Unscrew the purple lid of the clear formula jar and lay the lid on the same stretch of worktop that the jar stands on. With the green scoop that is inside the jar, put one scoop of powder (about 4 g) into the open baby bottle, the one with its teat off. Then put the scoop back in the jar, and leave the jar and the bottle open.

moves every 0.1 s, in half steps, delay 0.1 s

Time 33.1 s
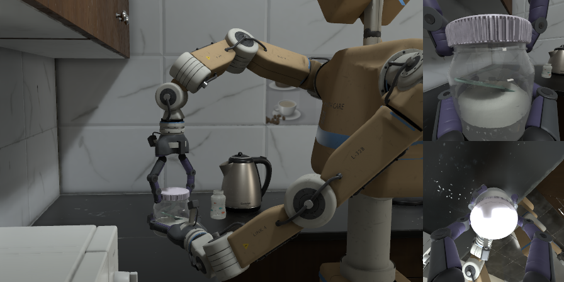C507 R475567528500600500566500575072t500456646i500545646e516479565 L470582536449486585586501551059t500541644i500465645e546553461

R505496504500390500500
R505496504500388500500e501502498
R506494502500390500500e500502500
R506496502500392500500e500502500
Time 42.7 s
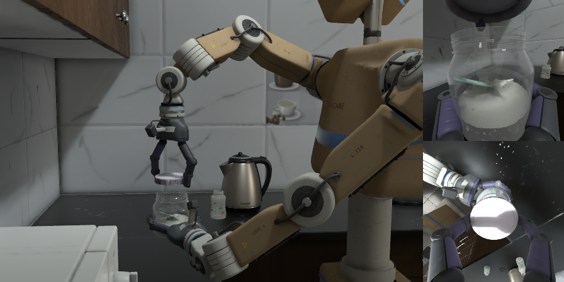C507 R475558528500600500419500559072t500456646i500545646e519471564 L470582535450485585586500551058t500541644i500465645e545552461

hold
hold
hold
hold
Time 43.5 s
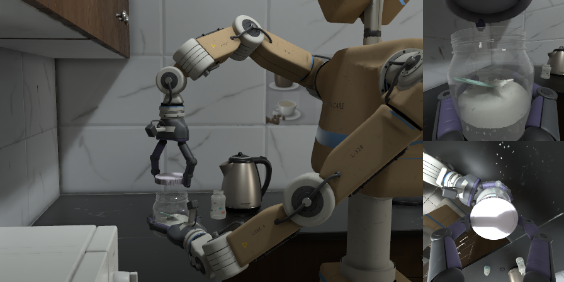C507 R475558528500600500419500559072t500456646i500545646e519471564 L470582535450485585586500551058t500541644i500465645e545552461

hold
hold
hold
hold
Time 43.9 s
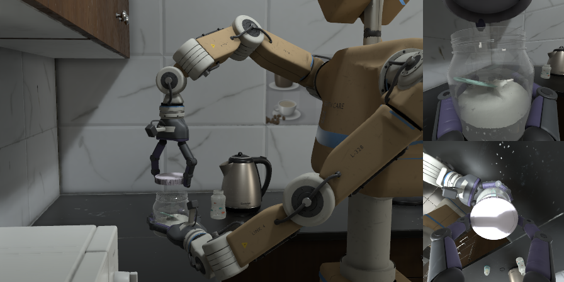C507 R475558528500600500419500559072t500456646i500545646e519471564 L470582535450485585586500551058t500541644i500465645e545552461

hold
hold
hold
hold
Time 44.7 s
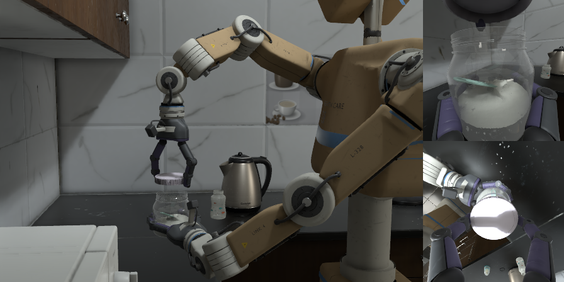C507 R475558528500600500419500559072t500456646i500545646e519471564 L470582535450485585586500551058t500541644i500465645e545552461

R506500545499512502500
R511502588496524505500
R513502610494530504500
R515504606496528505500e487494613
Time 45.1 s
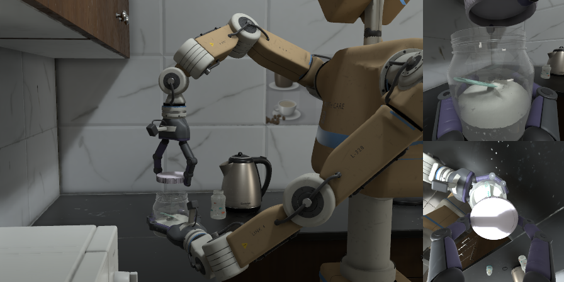C507 R475558536498600499424499565072t500456646i500545646e517468574 L470582535450485585586500551058t500541644i500465645e545552461

R511502566499518502500 Le508506497
R506498524500508500500 Le514514492
R503496499 Le514514491
R504498501500502500500 L506496496
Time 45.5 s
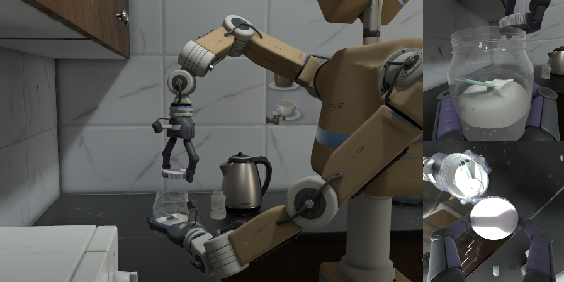C507 R477559551496600497434500575072t500456646i500545646e515466591 L470582536450486585586500551058t500541644i500465645e547554460

R508500542499512502500 L516496502e521516491
R511502583499524504500 L525494507e531524491
R513504606496528505500e509514604 L532496512e533524493
R513508610496530505500 L531496510e529520498
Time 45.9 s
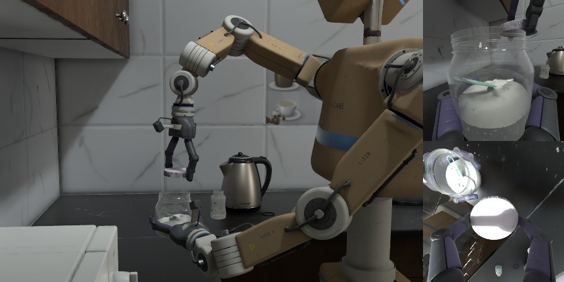C507 R478560562494600497443499582072t500456646i500545646e517467605 L473582536450486585586500551058t500541644i500465645e554560458

R512516608497530503500e519530602 L529496507
R512522601499528504500e522536592 L528496504
R512532597499526504500 L528496504
R512540592500524504500e525544574 L528496504
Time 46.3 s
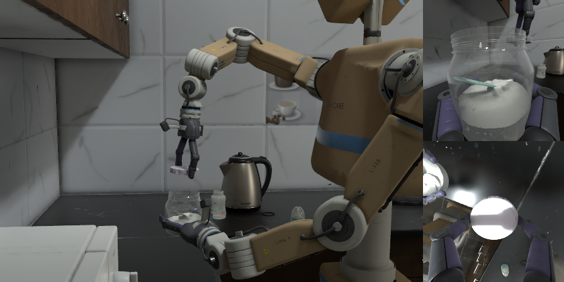C507 R479563582491599495459500591072t500456646i500545646e520472622 L478582538450486585586500551058t500541644i500465645e559563458

R512546592500524504500e527552570 L530496505
R511548588500522504500 L528496504
R511550588500522504500e533552558 L528496504
R510552590500522506500e539552556 L528496504
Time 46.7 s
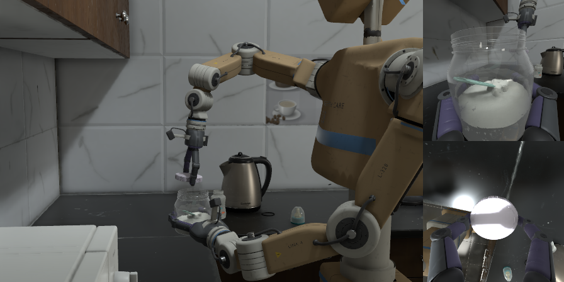C507 R481573601487599497475500597072t500456646i500545646e527481637 L483582540450486585586500551058t500541644i500465645e565566458

R511550588500522506500e541552550 L528496506
R510552585500522504500e536548540 L529496507
R510558581500522504500 L529496507
R511562573500520504500 L528496506
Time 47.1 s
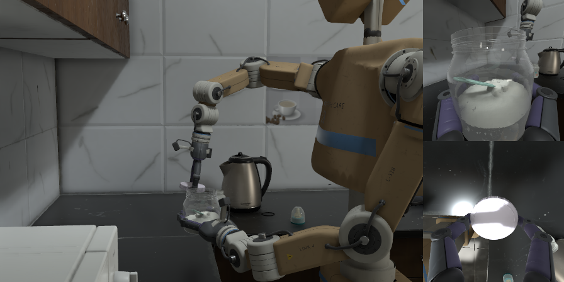C507 R483585620484599498491500600072t500456646i500545646e535492648 L489582541450486585586500551058t500541644i500465645e571568458

R509570555500518504500 L528496504
R505578536500516504500 L528496504
R503582514500514504500 L518496503
R502580501500510504500
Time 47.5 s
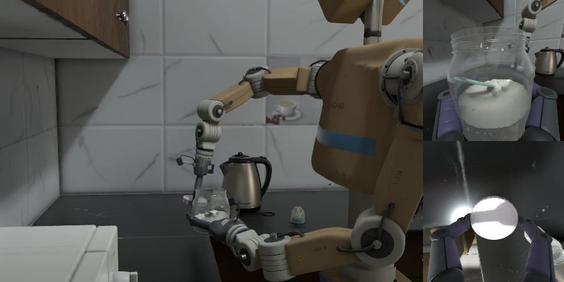C507 R484600633482598501505500600072t500456646i500545646e538500650 L494582543450486585586500551058t500541644i500465645e576570459

R501566496500506504500
R501546496500504504500
R502526494
R504516495
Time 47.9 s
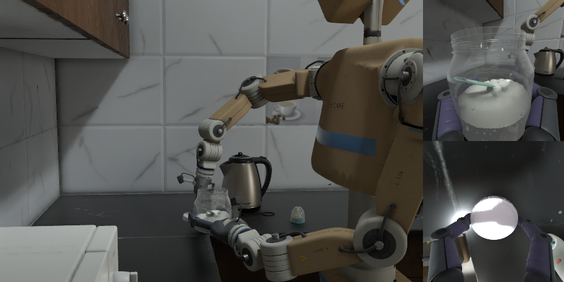C507 R484615634480598502510500599072t500456646i500545646e535507648 L495582543450486585586500551058t500541644i500465645e577570459

R503506497
hold
hold
R501496496
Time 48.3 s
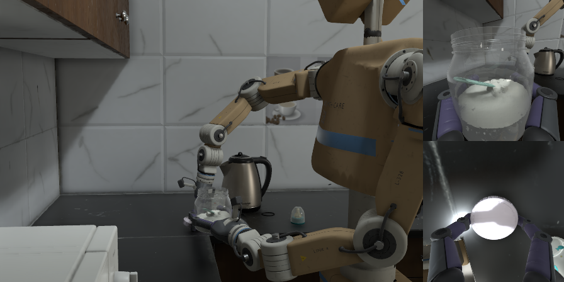C507 R484617634479598502510500599072t500456646i500545646e535509647 L495582543450486585586500551058t500541644i500465645e577570459

hold
hold
R501494496 L501498498
R502494494 L500500500
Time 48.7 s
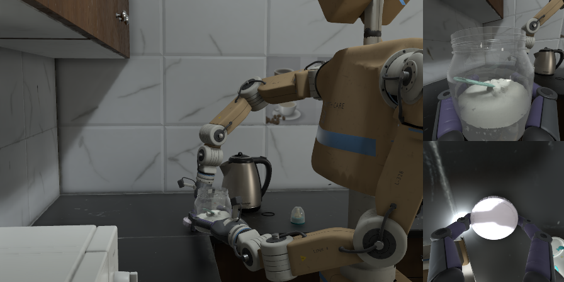C507 R484617633479598502510500599072t500456646i500545646e535509647 L495582543450486585586500551058t500541644i500465645e577570459

hold
R501496496
hold
hold
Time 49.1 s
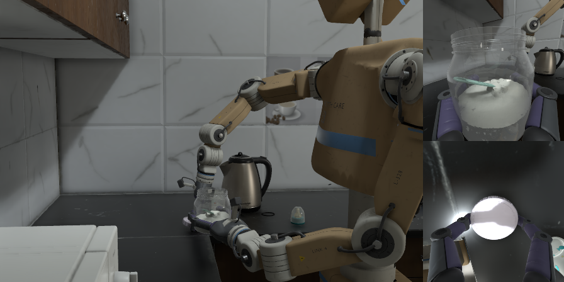C507 R484617633479598502510500599072t500456646i500545646e534509647 L495582543450486585586500551058t500541644i500465645e576569459

R503496499
hold
Rt500521497i500469494
Rt500504500i500494500
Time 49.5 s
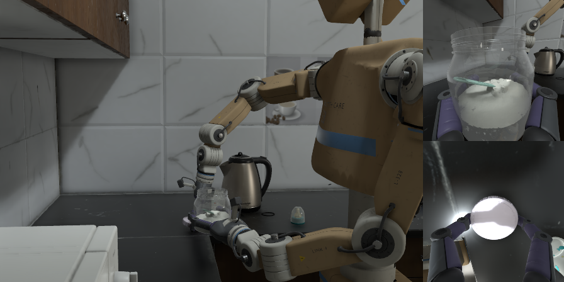C507 R484617633479598502510500599072t500456646i500545646e534509647 L495582543450486585586500551058t500541644i500465645e576569459

Rt500498500i500502500
Rt500496500i500503500
Rt500491500i500507500
Rt500488500i500510500
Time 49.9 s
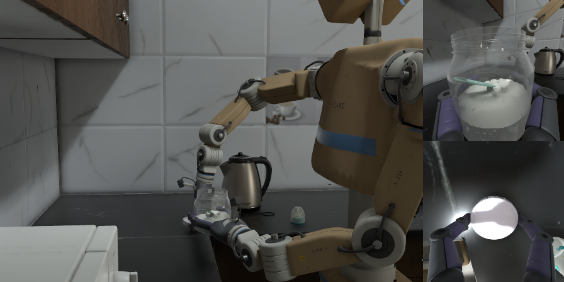C507 R484617633479598502510500599078t500454646i500548646e534509647 L495582543450486585586500551058t500541644i500465645e576569459

Rt500492500i500506500
Rt500497500i500502500
Rt500501500
hold
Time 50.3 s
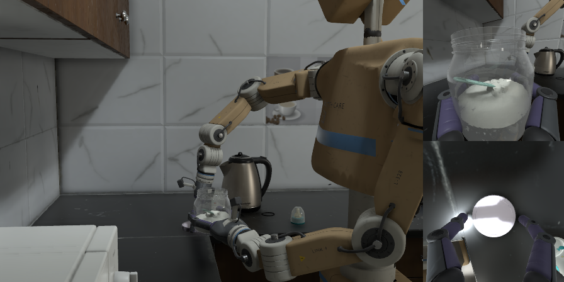C507 R484617633479598502510500599096t500443646i500556647e534509647 L495582543450486585586500551058t500541644i500465645e576569459

hold
hold
hold
hold
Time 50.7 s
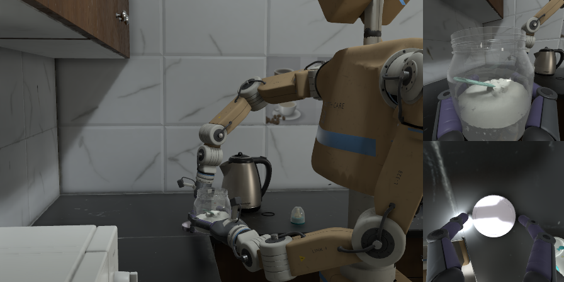C507 R484617633479598502510500599094t500444646i500555647e534509647 L495582543450486585586500551058t500541644i500465645e576569459

hold
hold
hold
hold
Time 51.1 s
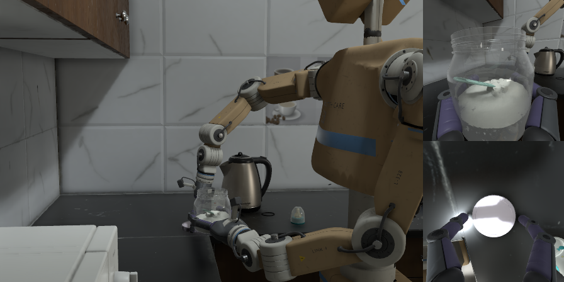C507 R484617633479598502510500599094t500444646i500555647e534509647 L495582543450486585586500551058t500541644i500465645e576569459

hold
hold
hold
hold
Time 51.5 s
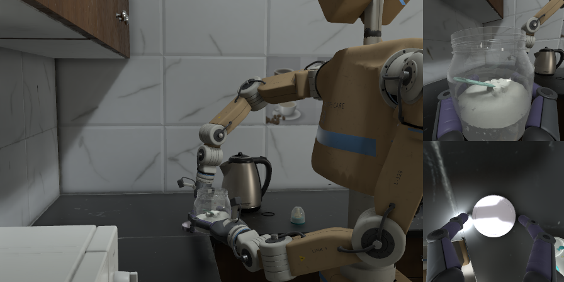C507 R484617633479598502510500599094t500444646i500555647e534509647 L495582543450486585586500551058t500541644i500465645e576569459

hold
hold
hold
hold
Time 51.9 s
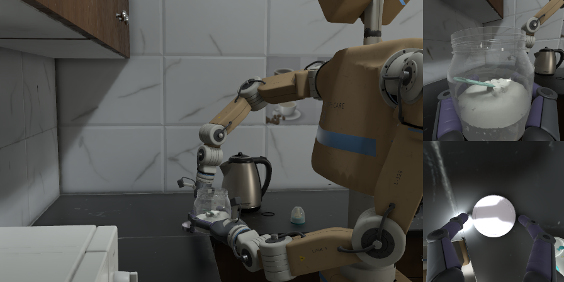C507 R484617633479598502510500599094t500444646i500555647e534509647 L495582543450486585586500551058t500541644i500465645e576569459

hold
hold
hold
hold
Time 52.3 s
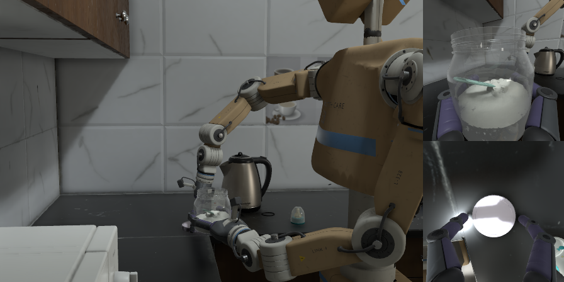C507 R484617633479598502510500599094t500444646i500555647e534509647 L495582543450486585586500551058t500541644i500465645e576569459

hold
hold
hold
hold
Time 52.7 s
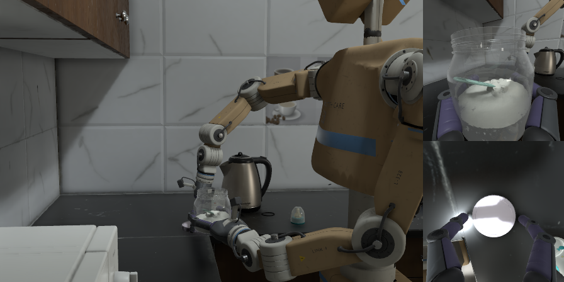C507 R484617633479598502510500599094t500444646i500555647e534509647 L495582543450486585586500551058t500541644i500465645e576569459

hold
hold
hold
hold
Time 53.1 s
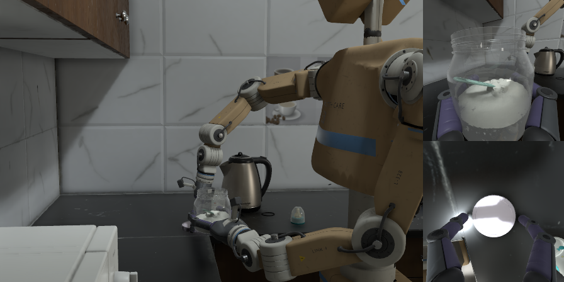C507 R484617633479598502510500599094t500444646i500555647e534509647 L495582543450486585586500551058t500541644i500465645e576569459

hold
hold
hold
hold
